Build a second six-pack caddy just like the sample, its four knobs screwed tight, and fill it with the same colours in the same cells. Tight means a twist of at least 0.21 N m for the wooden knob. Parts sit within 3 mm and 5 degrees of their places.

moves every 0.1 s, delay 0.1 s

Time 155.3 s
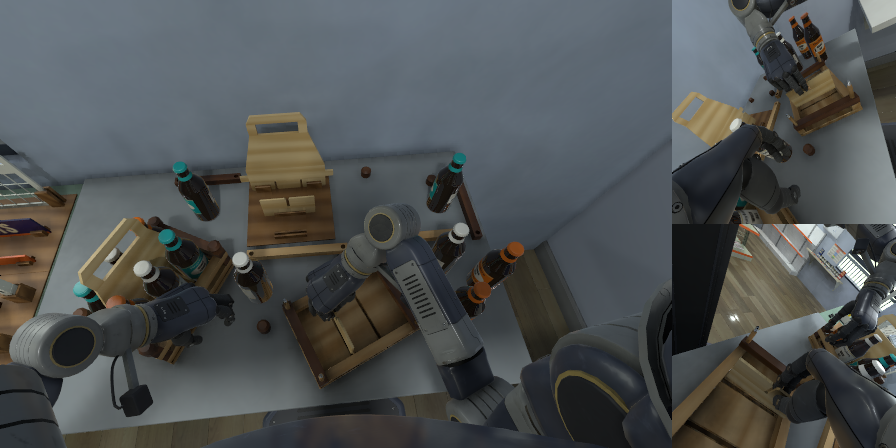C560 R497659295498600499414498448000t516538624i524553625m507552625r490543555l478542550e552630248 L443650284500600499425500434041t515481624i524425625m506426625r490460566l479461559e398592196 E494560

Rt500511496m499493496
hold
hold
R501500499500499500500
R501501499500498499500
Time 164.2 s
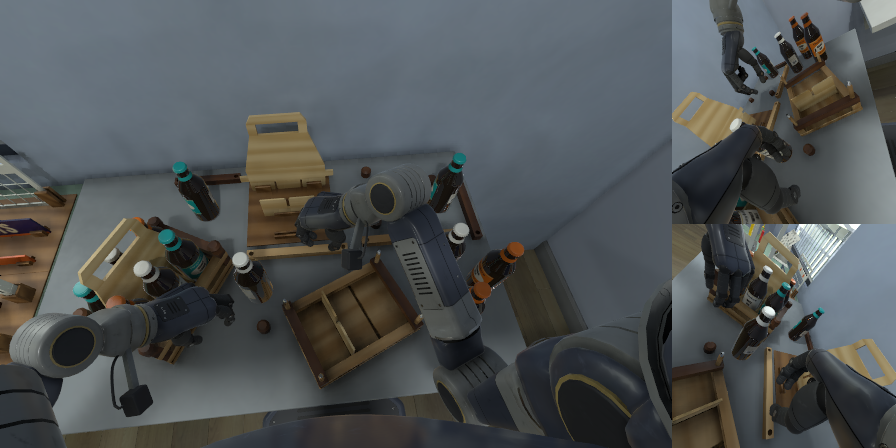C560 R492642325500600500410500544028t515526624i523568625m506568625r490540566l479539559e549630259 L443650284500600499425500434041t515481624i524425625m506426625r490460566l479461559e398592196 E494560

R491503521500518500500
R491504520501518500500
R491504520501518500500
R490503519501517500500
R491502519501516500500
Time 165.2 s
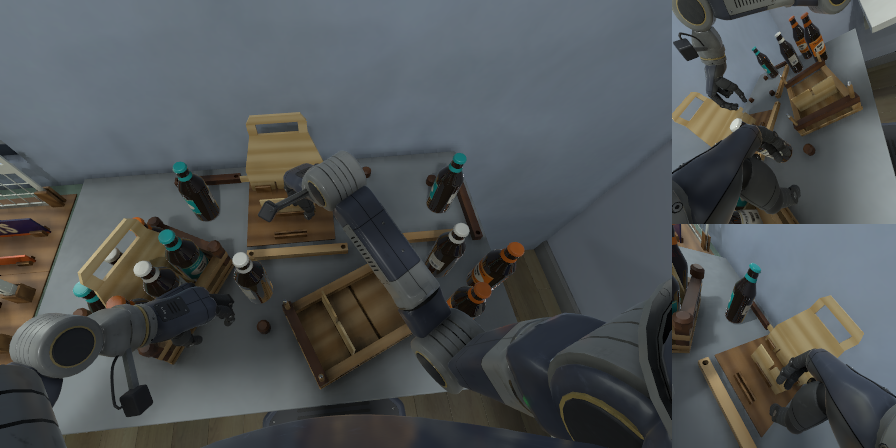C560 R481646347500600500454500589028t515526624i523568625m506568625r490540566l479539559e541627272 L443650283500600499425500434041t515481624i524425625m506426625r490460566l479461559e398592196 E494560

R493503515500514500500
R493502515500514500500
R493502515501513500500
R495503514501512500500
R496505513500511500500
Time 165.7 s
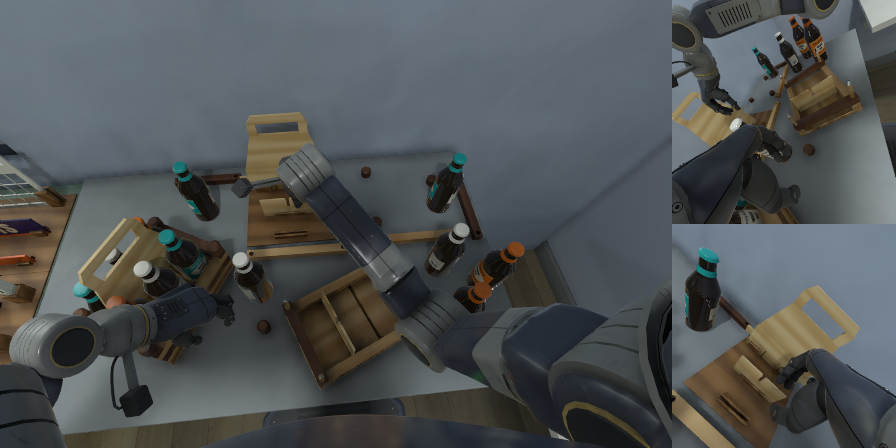C560 R477648356500600500479500598028t515526624i523568625m506568625r490540566l479539559e535624279 L443650283500600499425500434041t515481624i524425625m506426625r490460566l479461559e398592196 E494560

R497509512500509500500
R497513511500505500500
R498518510500502500500
R499519509
R500512505
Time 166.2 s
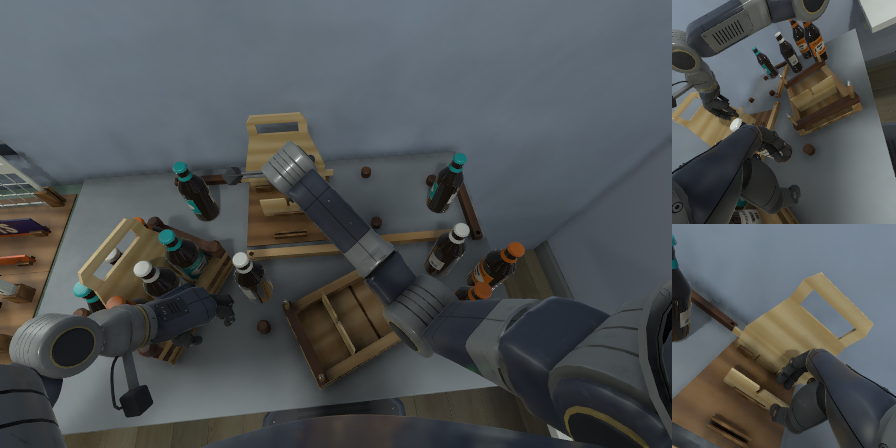C560 R474655362501600499490501600028t515526624i523568625m506568625r490540566l479539559e532621282 L443650283500600499425500434041t515481624i524425625m506426625r490460566l479461559e398592196 E494560

hold
hold
hold
R501500499
R501502499
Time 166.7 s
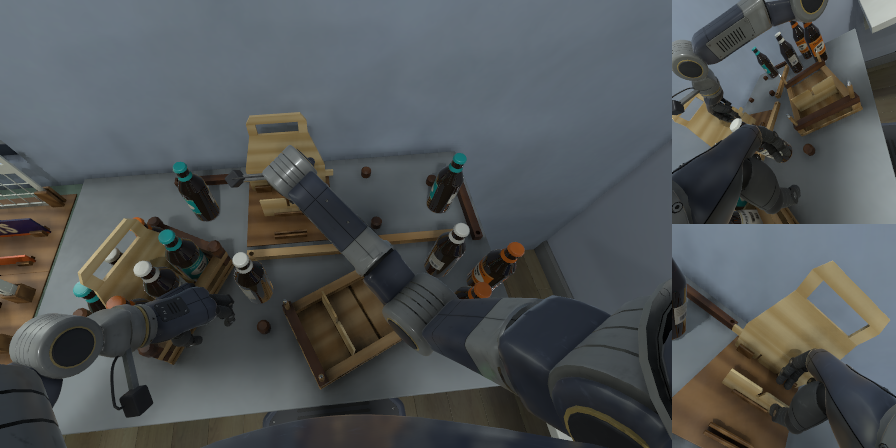C560 R474657363500600500490500600028t515526624i523568625m506568625r490540566l479539559e532621282 L443650283500600499425500434041t515481624i524425625m506426625r490460566l479461559e398592196 E494560

R501504499
R501506499
R501505499
R501505499
R501505500
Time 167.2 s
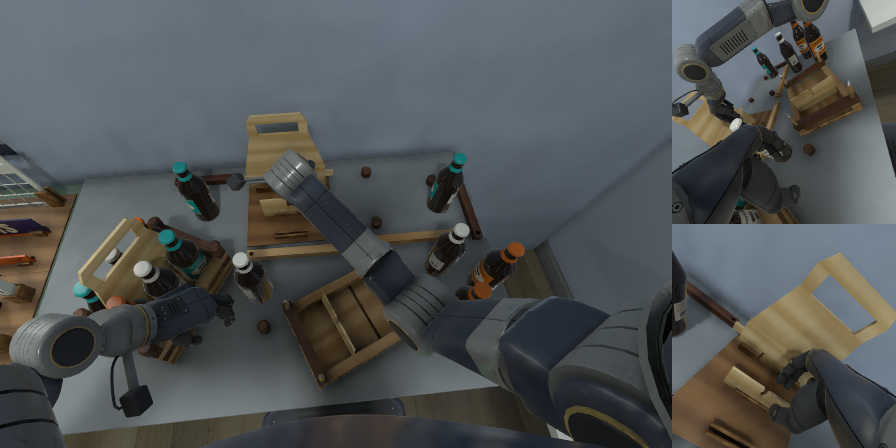C560 R474660363500600500490500600028t515526624i523568625m506568625r490540566l479539559e532622282 L443650283500600499425500434041t515481624i524425625m506426625r490460566l479461559e398592196 E494560

R501505500501501501500
R501504499
R501505498500500500500
R501505499
R501505500
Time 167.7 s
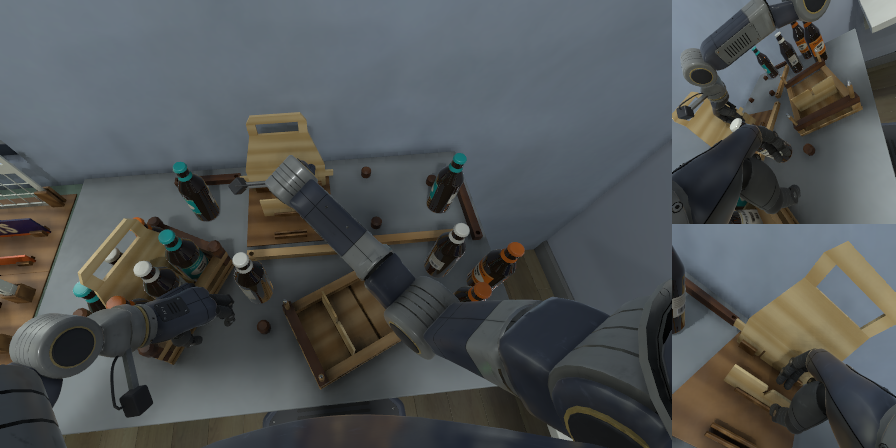C560 R474663363500600500491500600028t515526624i523568625m506568625r490540566l479539559e532622281 L443650283500600499425500434041t515481624i524425625m506426625r490460566l479461559e398592196 E494560

R502505499
R502505499
R501504499
R501502499
hold
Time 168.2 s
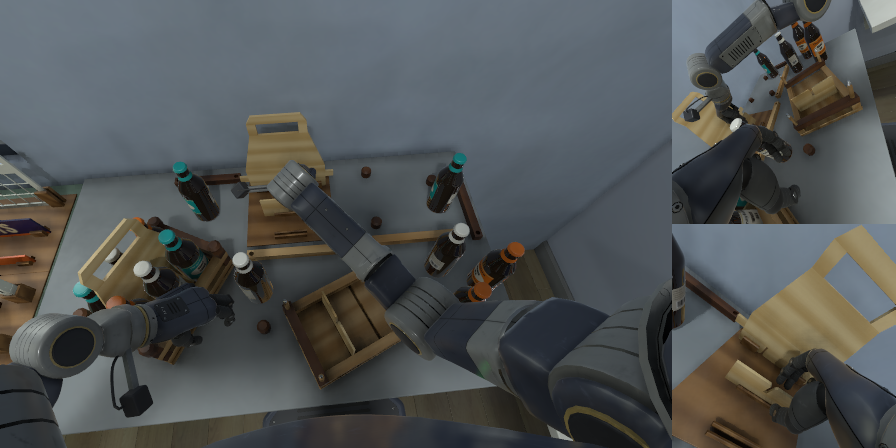C560 R475666363500600500491500600028t515526624i523568625m506568625r490540566l479539559e532622281 L443650283500600499425500434041t515481624i524425625m506426625r490460566l479461559e398592196 E494560

hold
Rt500502500i500498500m500499500
Rt500505500i500495500m500495500
Ri500495500
Rt499505500i500495500m500495500
Rt499504500i500495500m500495500
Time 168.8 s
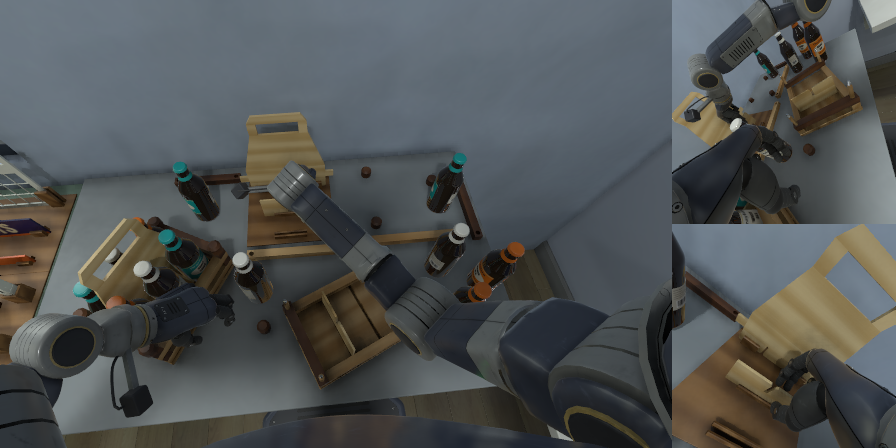C560 R475666363500600500491500600020t516529624i523564626m506564625r490540566l479539559e532622281 L443650283500600499425500434041t515481624i524425625m506426625r490460566l479461559e398592196 E494560

Rt500504500i500495500m500495500
Rt500504500i500494500m500495500
Rt500504500i500494500m500495500
Rt500504500i500494500m500495500
Rt500505500i500494500m500495500
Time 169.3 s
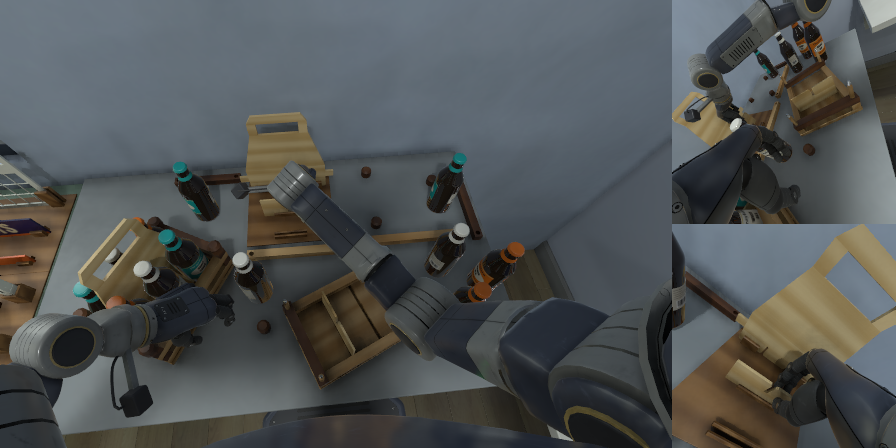C560 R475666363500600500491500600006t515535624i523556626m506557625r490540566l479539559e532622281 L443650283500600499425500434041t515481624i524425625m506426625r490460566l479461559e398592196 E494560

Rt500505500m500495500
Rt500503498i499497498m500499499
Rt501508497i499496498m500498498r500500498l500500499
Rt501512495i498494497m499496497r500500497l501500497
hold
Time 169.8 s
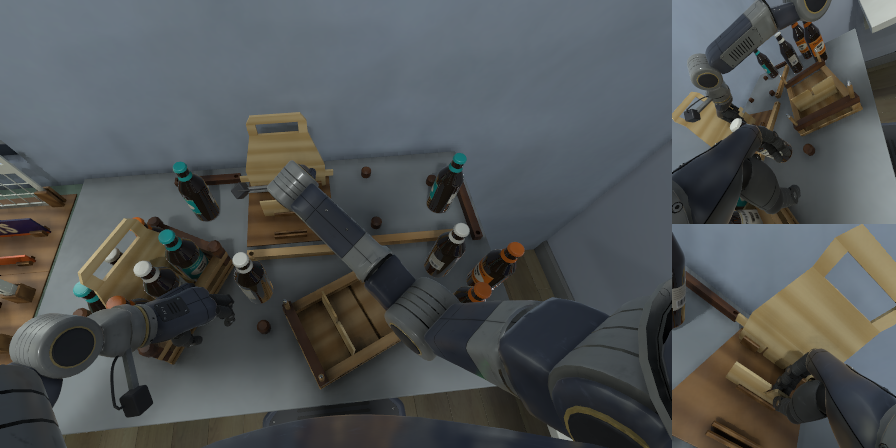C560 R475666363500600500491500600001t515537624i524553626m507553625r490540566l479539559e532622281 L443650283500600499425500434041t515481624i524425625m506426625r490460566l479461559e398592196 E494560

Rr500500497
Rr500500497l500500498
Rl500500498
R501493499r500500497l500500498
R502484499l500501498
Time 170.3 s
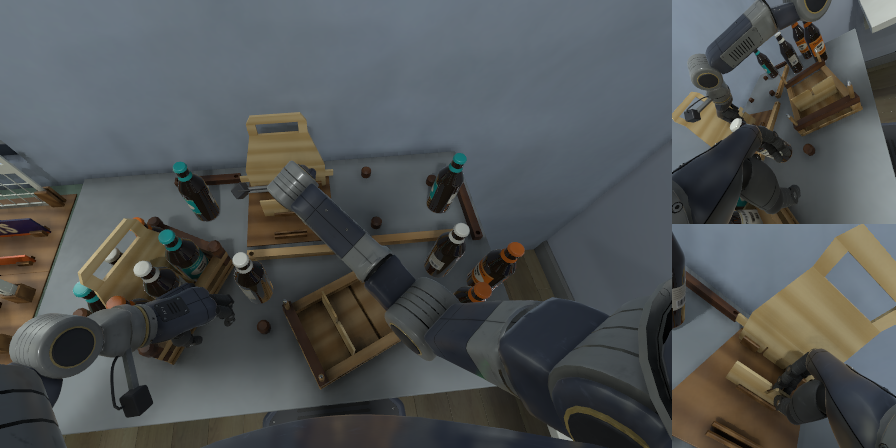C560 R475665363500600500491500600000t515538624i523553626m506553625r490540560l479540555e532622281 L443650283500600499425500434041t515481624i524425625m506426625r490460566l479461559e398592196 E494560

R502480500
R501479500i499493497r500501498l500501498
R501479498
R502480496
R505481494500499500500r500501498l500501499
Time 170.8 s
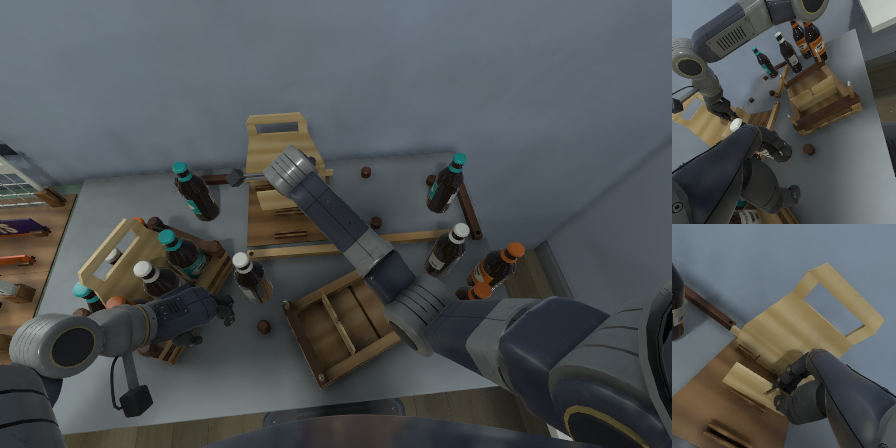C560 R475655363500600500491500600000t515538624i524552625m506553625r490541558l479541552e532621282 L443650283500600499425500434041t515481624i524425625m506426625r490460566l479461559e398592196 E494560

R507480493500496500500
R509481491500494500500
R510482489500493500500m500495498r499502499
R512483487500492500500
R512484486500491500500
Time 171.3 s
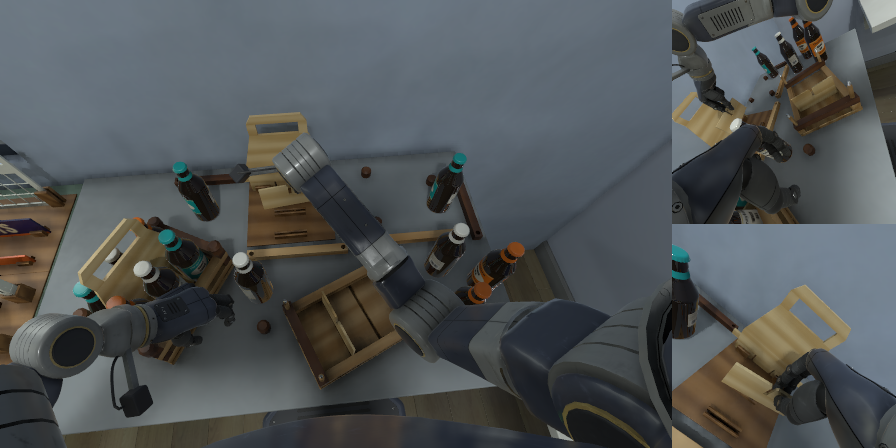C560 R479645359500600501481499598000t515538624i524552625m506554625r490543556l478542551e534623280 L443650283500600499425500434041t515481624i524425625m506426625r490460566l479461559e398592196 E494560

R512485485499491500500
R512485484499491500500
R512486484500489500500
R513488484500488500500
R512492484500487500500
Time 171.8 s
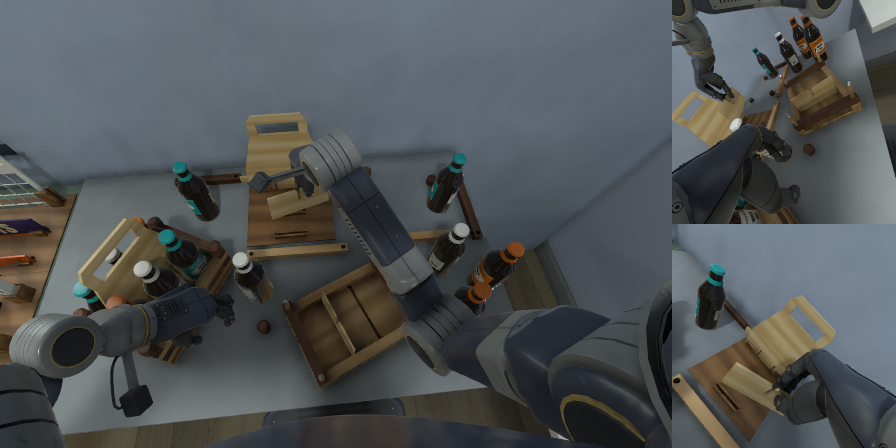C560 R485637350500600501461499592000t515538624i524552625m506553625r490543556l478542551e540626275 L443650283500600499425500434041t515481624i524425625m506426625r490460566l479461559e398592196 E494560

R511496485499485500500
R510499485499484500500
R510499485500484500500
R510500484500483500500
R510500484500483500500
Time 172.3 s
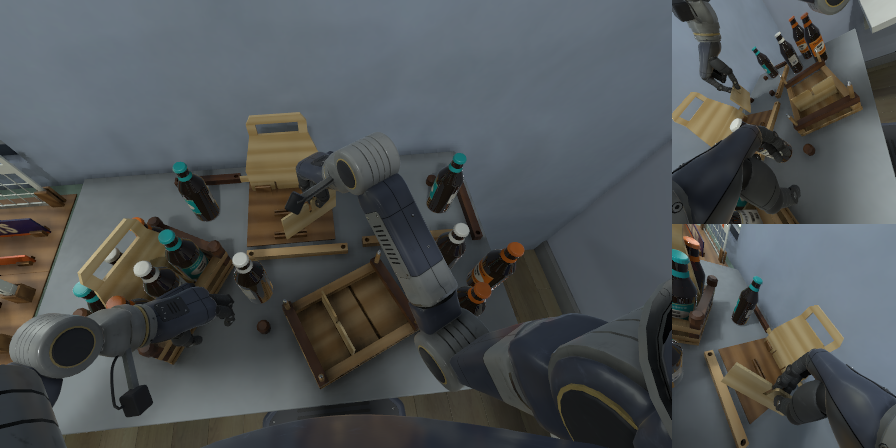C560 R491636341500600500435500576000t515538624i524552625m506554625r490543556l478542551e544628270 L443650283500600499425500434041t515481624i524425625m506426625r490460566l479461559e398592196 E494560

R510500485500483500500
R510500485499482500500
R510500484499482499500
R511500484500483499500
R511499483500483500500
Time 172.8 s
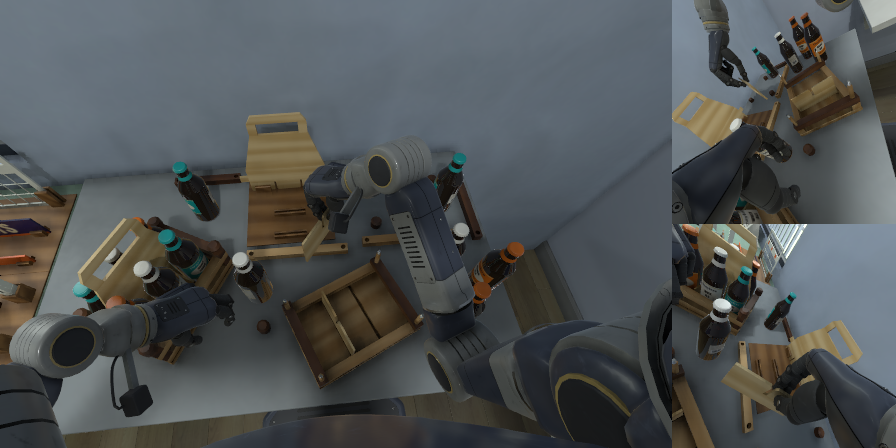C560 R496636333501600500414501550000t515538624i524552625m506554625r490543556l478542551e547629267 L443650283500600499425500434041t515481624i524425625m506426625r490460566l479461559e398592196 E494560

R512499483499482500500t503511497
R512499484499482500500
R511500485500482500500
R510500485500483499500
R510499484499483499500
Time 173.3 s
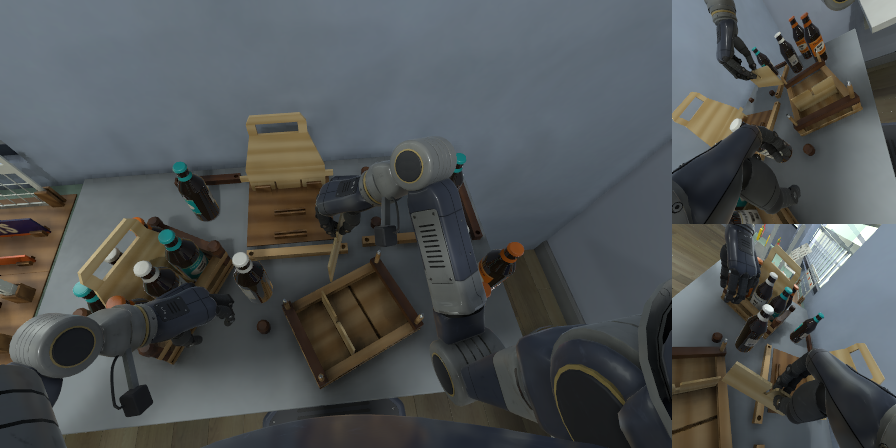C560 R501636325501600501402501519000t515538624i524552625m506554625r490543556l478542551e548629265 L443650284500600499425500434041t515481624i524425625m506426625r490460566l479461559e398592196 E494560

R510499484499483500500
R510499485500483500500
R510499485500484500500
R510500486500484500500
R510500486499485499500
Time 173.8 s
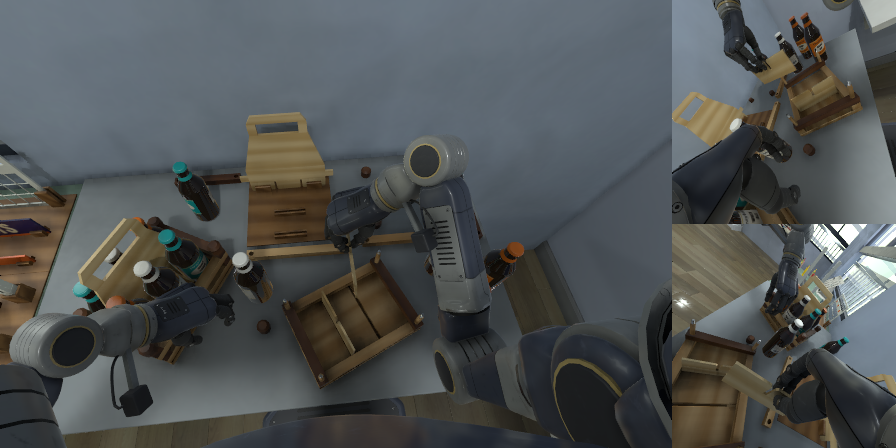C560 R506636317501600501401501487000t515538624i524552625m506554625r490543556l478542551e549629266 L443650284500600499425500434041t515481624i524425625m506426625r490460566l479461559e398592196 E494560

R508499488499487499500e509499505
R507499489500487500500e520498507
R508500488500487500500e526497507
R508502486500486500500e525496506
R507504486499486500500e521496504
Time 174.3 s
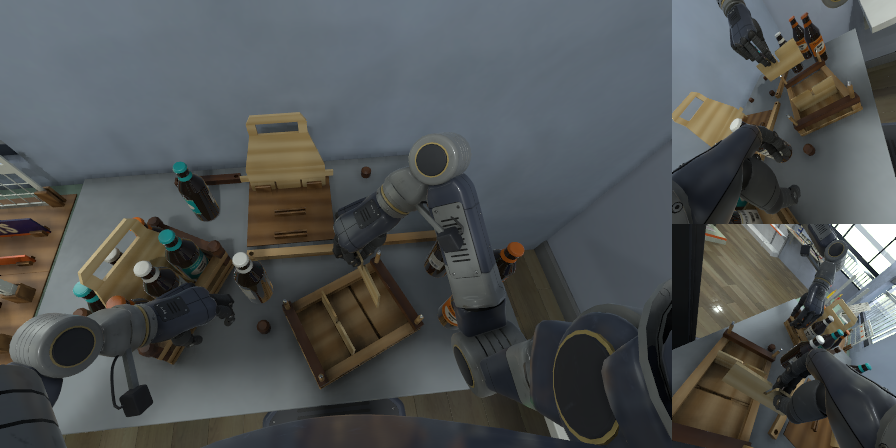C560 R510636311502600501406502465000t515538624i524552625m506554625r490543556l478542551e556628268 L443650284500600499425500434041t515481624i524425625m506426625r490460566l479461559e398592196 E494560

R506507486499489500500e515498499
R505510487
R503513489500498500500
R502516490
R501519491
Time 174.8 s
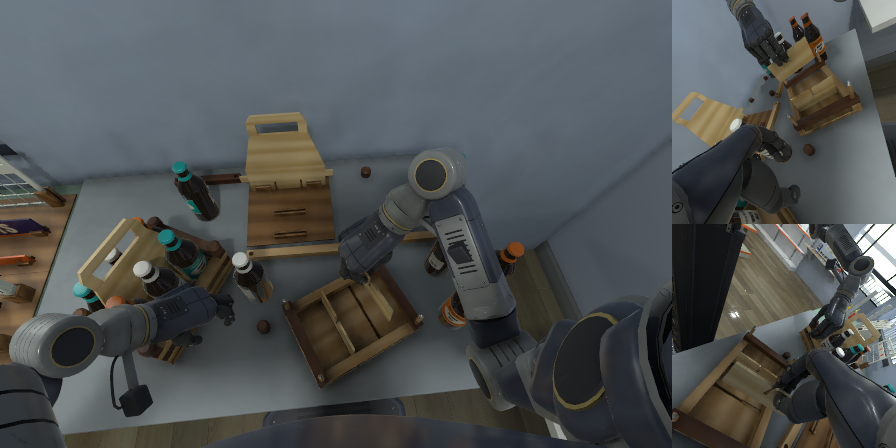C560 R512643305502600501412502452000t515538624i524552625m506554625r490543556l478542551e561629262 L443650284500600499425500434041t515481624i524425625m506426625r490460566l479461559e398592196 E494560

R502520493
R502520495
R502520498
R501520499
R501519499
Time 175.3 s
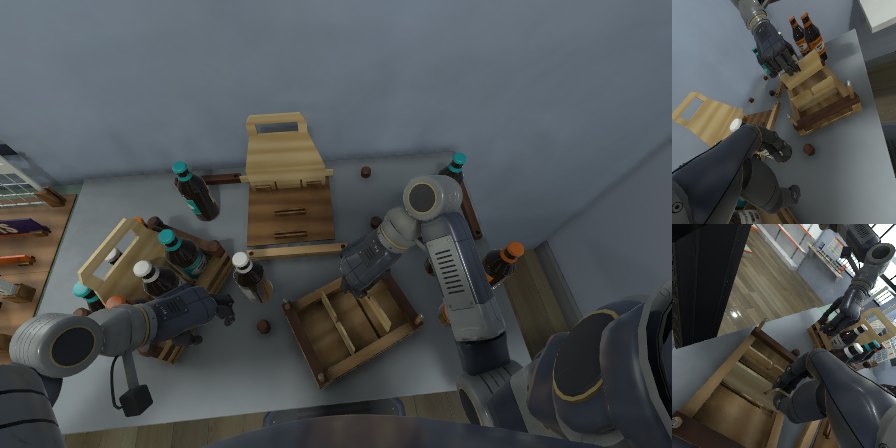C560 R513654303502600501412502452000t515538624i524552625m506554625r490543556l478542551e556630253 L443650284500600499425500434041t515481624i524425625m506426625r490460566l479461559e398592196 E494560

R501516499
R501508498
hold
hold
hold
R500500500500501502500
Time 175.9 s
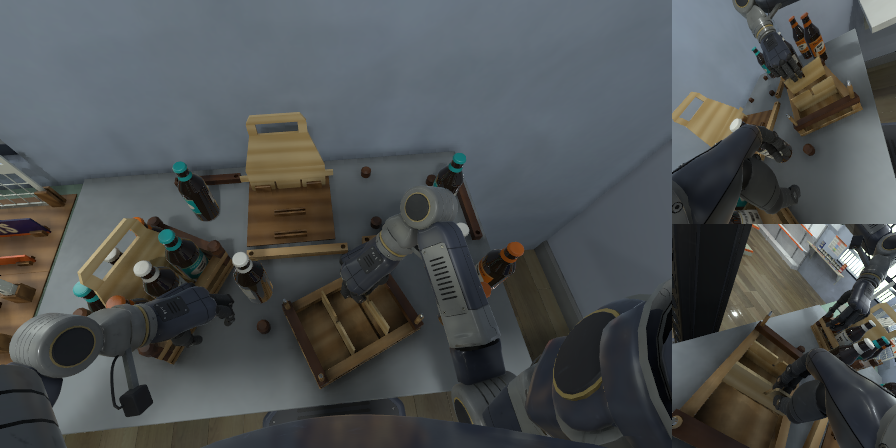C560 R513658303502600501412502452000t515538624i524552625m506554625r490543556l478542551e554630250 L443650284500600499425500434041t515481624i524425625m506426625r490460566l479461559e398592196 E494560

R500501500500502504500
R500501500499503505500
R501501499499503505500
hold
R500500499500500501500
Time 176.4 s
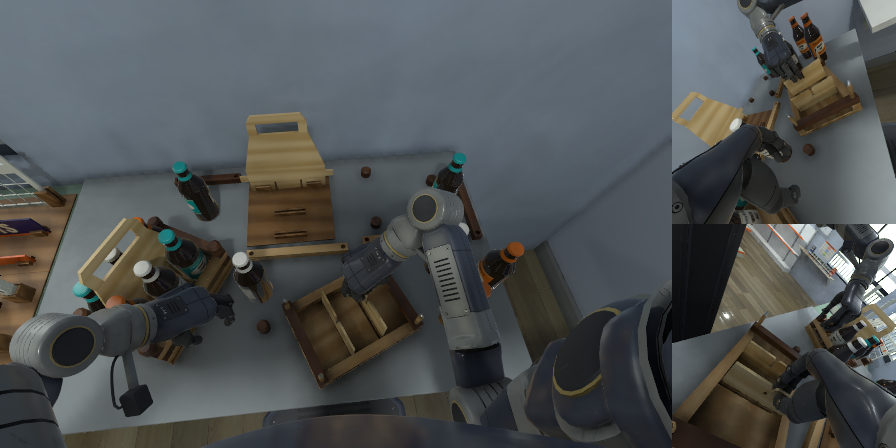C560 R512659303495600500410495456000t515538624i524552625m506554625r490543556l478542551e552630248 L443650284500600499425500434041t515481624i524425625m506426625r490460566l479461559e398592196 E494560

hold
Rt501511497m500494497
hold
R502499499499500502500
R502498500498500505500
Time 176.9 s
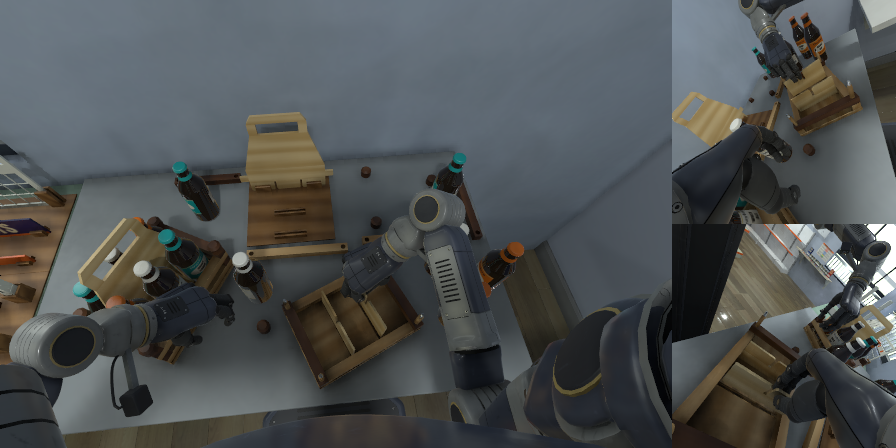C560 R512659303493600499411493456000t515538625i524552625m507553625r490543556l478542551e552630248 L443650284500600499425500434041t515481624i524425625m506426625r490460566l479461559e398592196 E494560

R502500501
R501502500499499501500
R500502499
R500502499500500500500
R500503499
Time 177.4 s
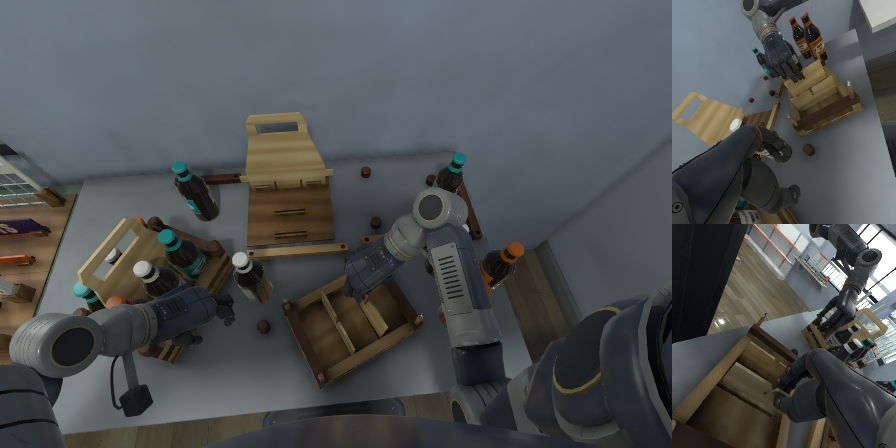C560 R512659303490599497411490455000t515538625i524552625m507553625r490543556l478542551e553630249 L443650284500600499425500434041t515481624i524425625m506426625r490460566l479461559e398592196 E494560

R501505499
R501505499
R501505499
R500506499
R500505500
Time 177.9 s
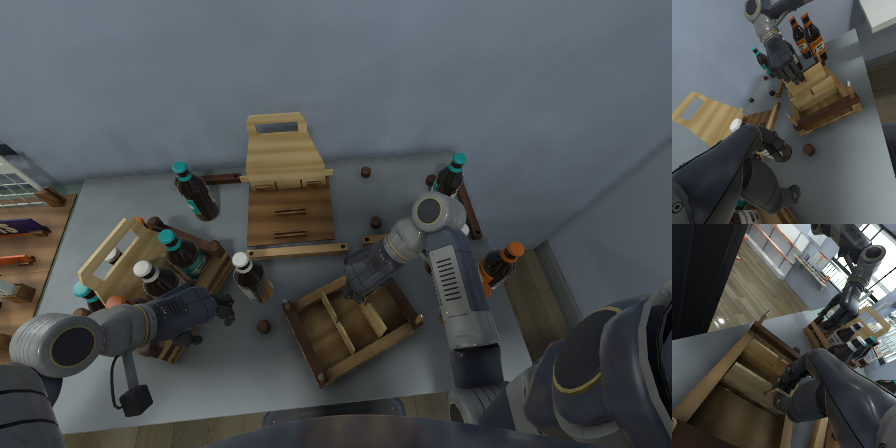C560 R512663303490599497411490455000t515538625i524552625m507553625r490543556l478542551e552630247 L443650284500600499425500434041t515481624i524425625m506426625r490460566l479461559e398592196 E494560

R501503500
hold
hold
R500499499
hold
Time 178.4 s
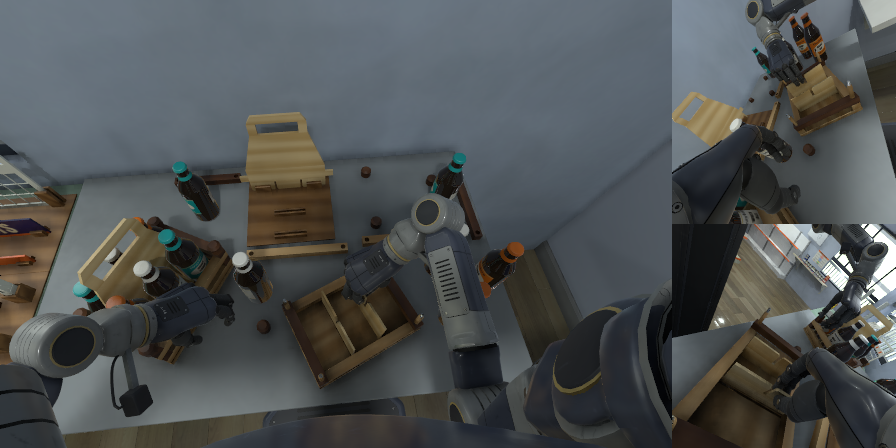C560 R512663303490599497411490455000t515538625i524552625m507553625r490543556l478542551e552630247 L443650284500600499425500434041t515481624i524425625m506426625r490460566l479461559e398592196 E494560

R500500498501501498500
R501501498503501497500
R501500498503501496500t502511496i498494498
R500500498503501496500
hold
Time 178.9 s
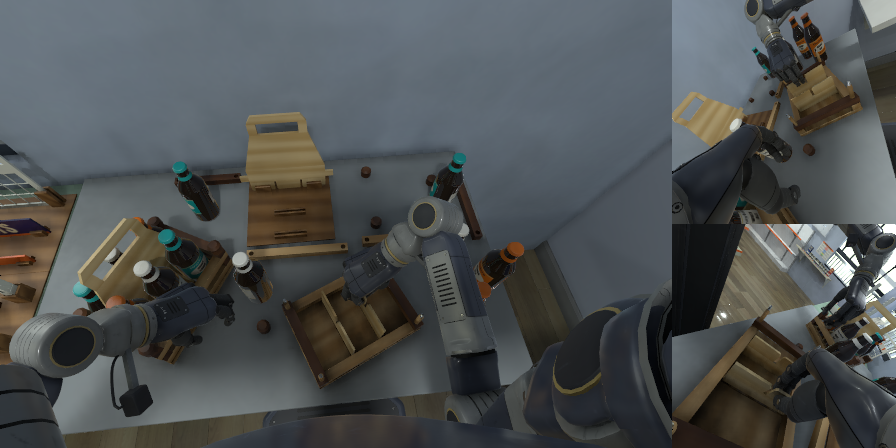C560 R513664303495600501410496457000t515539624i524553626m507553625r490543556l478542551e550630246 L443650284500600499425500434041t515481624i524425625m506426625r490460566l479461559e398592196 E494560

hold
hold
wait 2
R501501499499499500500
R501502500498498500500
R501502500
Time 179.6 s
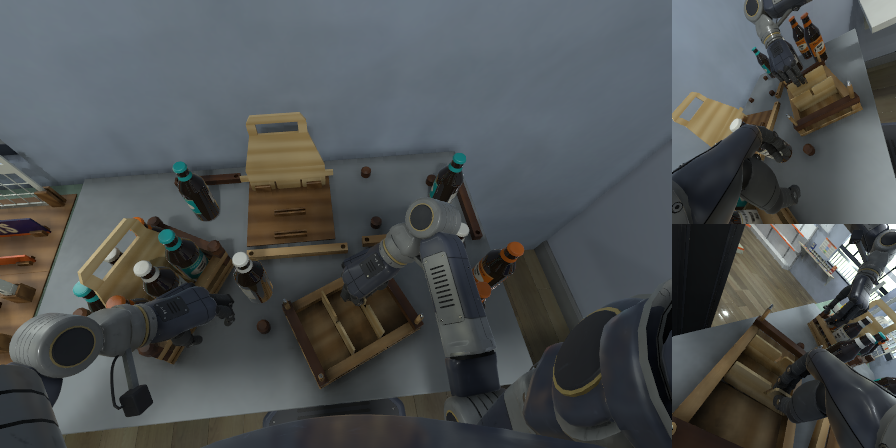C560 R512664303496600500411497455000t515539624i523553626m507553625r490543556l478542551e551630246 L443650284500600499425500434041t515481624i524425625m506426625r490460566l479461559e398592196 E494560

R501501499500499500500
R500501499
R500501499
R500501499
R501501499
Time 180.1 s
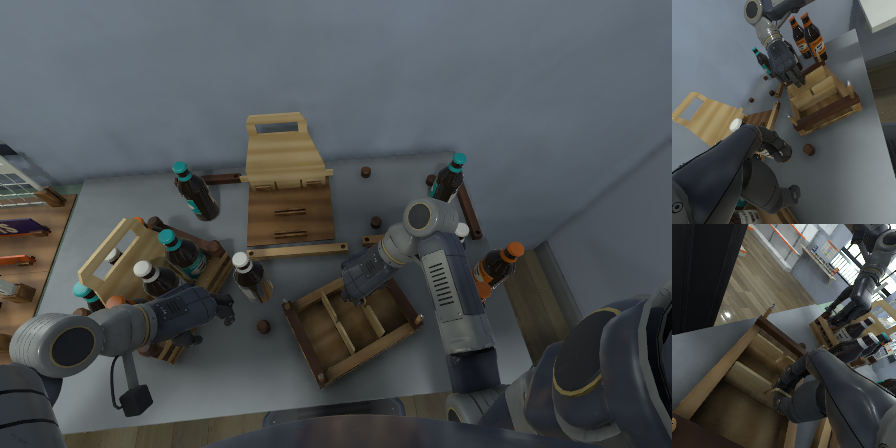C560 R512665303496600500411497455000t515539624i523553626m507553625r490543556l478542551e551630246 L443650284500600499425500434041t515481624i524425625m506426625r490460566l479461559e398592196 E494560

R501502500
hold
R501501499
R501502499
R501500499
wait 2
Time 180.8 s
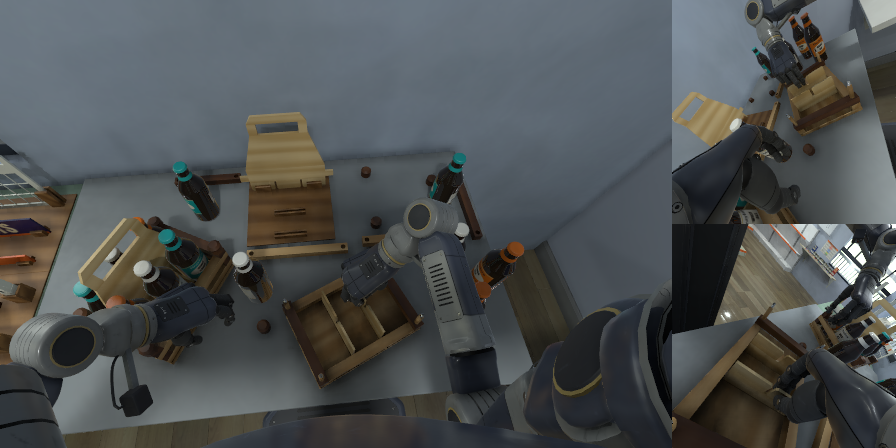C560 R513666303496600500411497455000t515539624i523553626m507553625r490543556l478542551e551630246 L443650284500600499425500434041t515481624i524425625m506426625r490460566l479461559e398592196 E494560

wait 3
Ri499494498
Rt501505498i500497499m499497498
Rt500499500i500501500m500501500
Rt500499500i499502500m500502500
Rt500498500i500503500m501503500
Rt500496500i500504500m500504500
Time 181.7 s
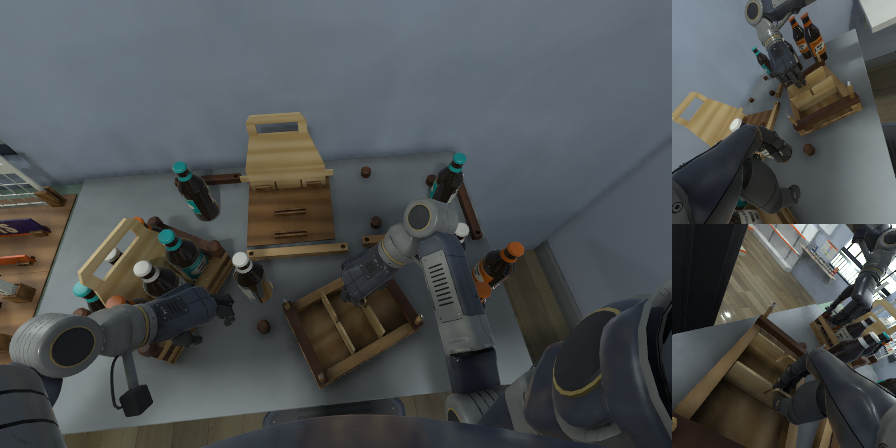C560 R512666303496600500411497455002t515537624i524554626m507555625r490543556l478542551e551630246 L443650284500600499425500434041t515481624i524425625m506426625r490460566l479461559e398592196 E494560

Rt500491500i500510500m500509500r500498502l500499502
Rt500490500i500513500m499512500r500499504l501498503
Ri500510500r500498507l501498505
Rl500499504
Rr500500504
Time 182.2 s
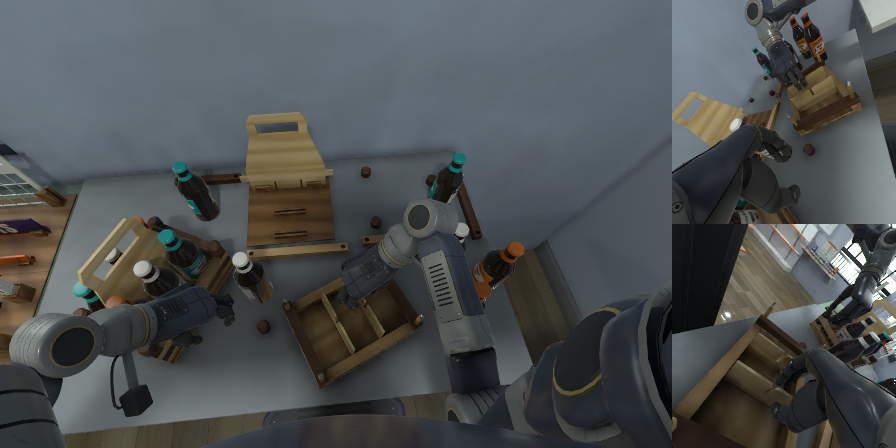C560 R512666303496600500411497455025t515527624i524567626m507567625r490541560l479540554e551630246 L443650284500600499425500434041t515481624i524425625m506426625r490460566l479461559e398592196 E494560

Rr500500502l500500502
Rr500500502
Rl501500502
Rr500500502
Rr500499501
Rl500500501
hold
R500492500
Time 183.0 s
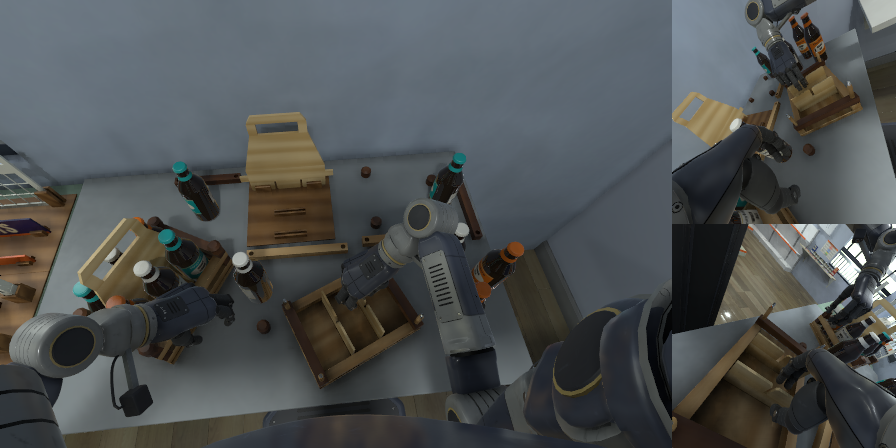C560 R512666303496600500411497455028t515525624i524569626m506569625r490540566l479539559e551630246 L443650284500600499425500434041t515481624i524425625m506426625r490460566l479461559e398592196 E494560

R500480499
R500472499
R501471499
R501471499
R500472500
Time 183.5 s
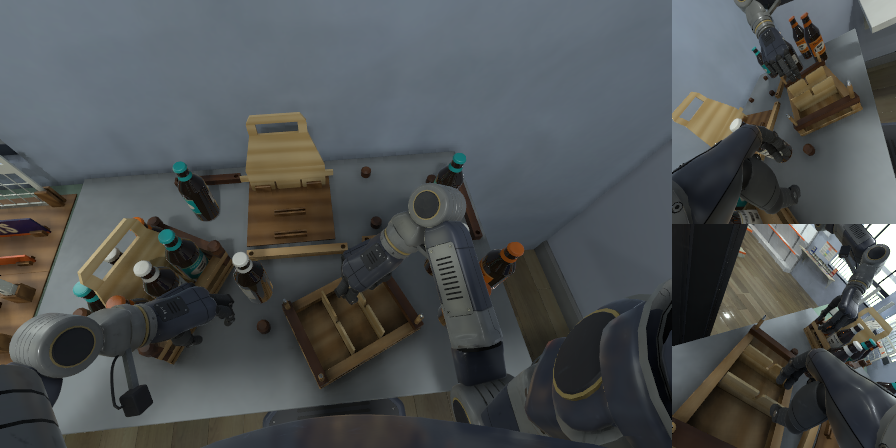C560 R512652303496600501411497455028t515525624i524569626m506569625r490540566l479539560e554630251 L443650284500600499425500434041t515481624i524425625m506426625r490460566l479461559e398592196 E494560

R500480500
R501491499
hold
hold
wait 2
R499500502499504500500t500496500i500504499m500504500
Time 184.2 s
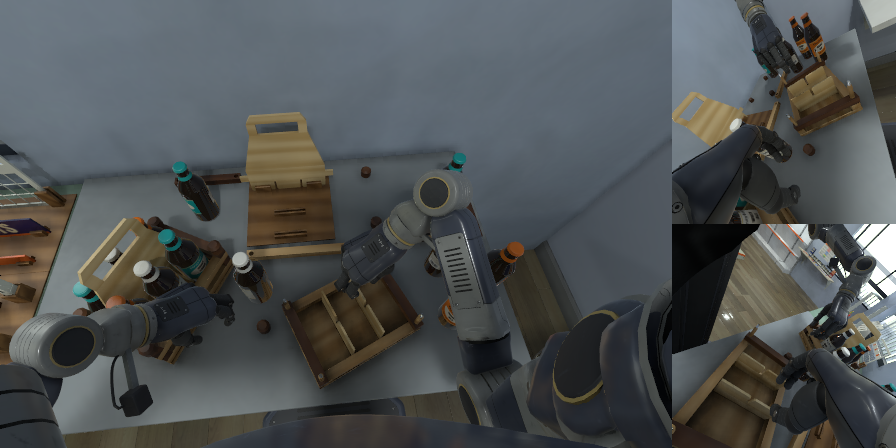C560 R512647303496600500411497455028t515525624i524569626m506569625r490540566l479539560e556630254 L443650284500600499425500434041t515481624i524425625m506426625r490460566l479461559e398592196 E494560

R497499505498509501500
R496499506498511501500i500503500
R496499505498511501500
R496499505498511501500
R496498505498511501500
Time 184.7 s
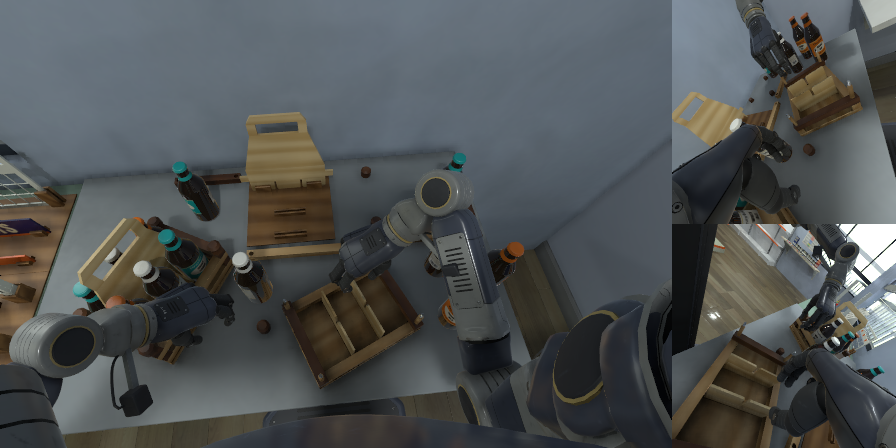C560 R510647305495600498405494468036t515522624i524572625m506572625r490540566l479539560e556630254 L443650284500600499425500434041t515481624i524425625m506426625r490460566l479461559e398592196 E494560

R496498505498512500500
R496499506498512500500
R496499507498513501500
R495499507498513501500
R495498507498513501500
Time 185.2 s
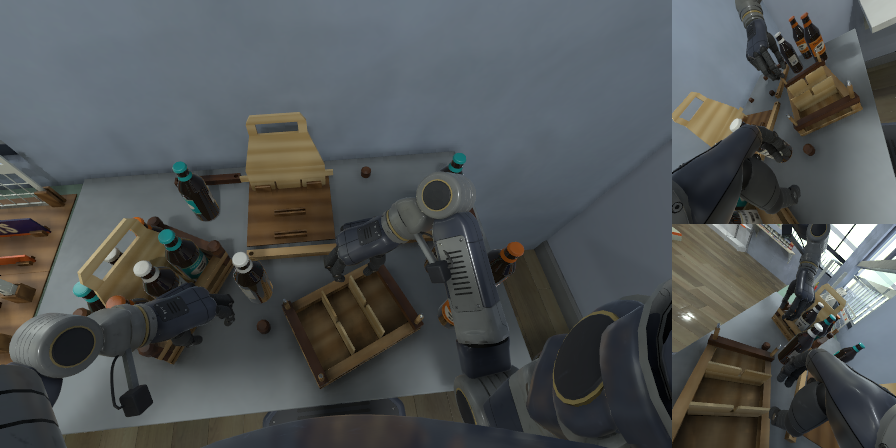C560 R507646309493600494400492494036t515522624i524572625m506572625r490540566l479539560e555630252 L443650284500600499425500434041t515481624i524425625m506426625r490460566l479461559e398592196 E494560

R495498507498514501500
R494498507497515501500
R493498507497515501500
R494498508498516501500
R495498508498516501500
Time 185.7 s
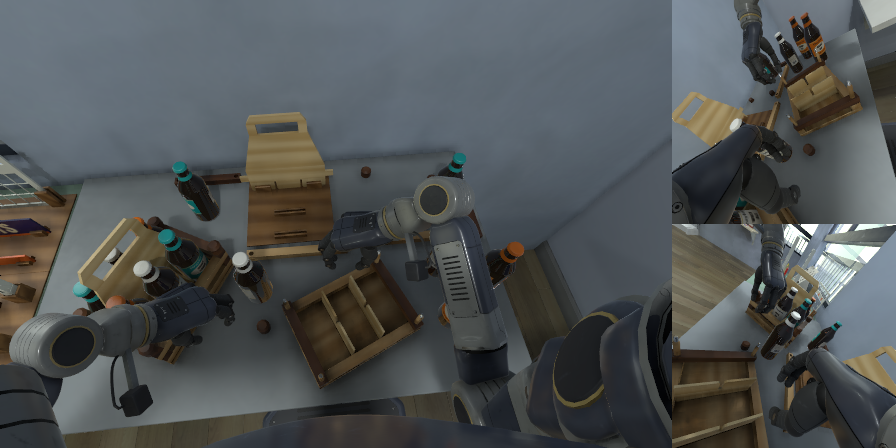C560 R504645313490599492402491519036t515522624i524572625m506572625r490540566l479539560e554630251 L443650284500600499425500434041t515481624i524425625m506426625r490460566l479461559e398592196 E494560

R494498509497516501500
R494498509497517501500
R494498509497517502500
R494498509497517502500
R493499509497517501500
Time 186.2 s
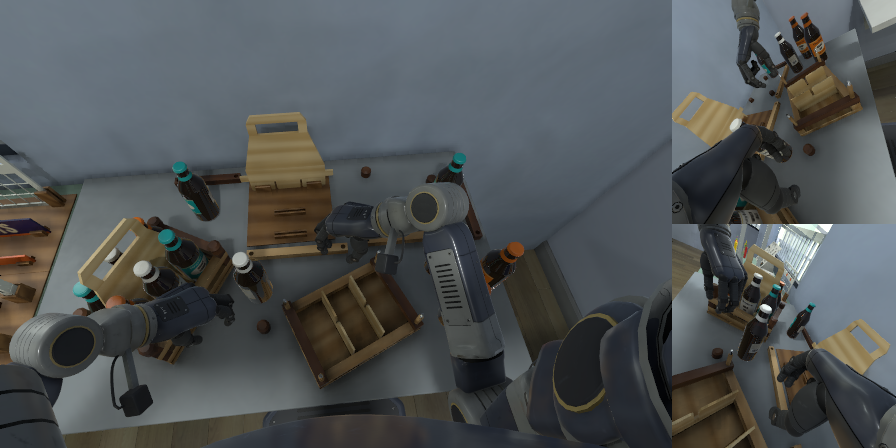C560 R500644319484598490415491552036t515522624i524572625m506572625r490540566l479539560e552630248 L443650284500600499425500434041t515481624i524425625m506426625r490460566l479461559e398592196 E494560

R492500508498517501500
R490502508498517501500
R488504508499517501500
R487507508500517501500
R487509508500517501500
